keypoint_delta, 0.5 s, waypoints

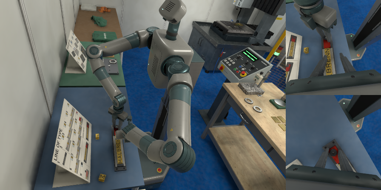R -38 1023 827, -1 100 0, 85 0 -52, 39. L 19 970 706, -10 87 49, 98 0 19, 54. Camera 1910, 9 64 76, 99 -14 0

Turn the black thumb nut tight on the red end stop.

R500500500520500488479500512 L500500500
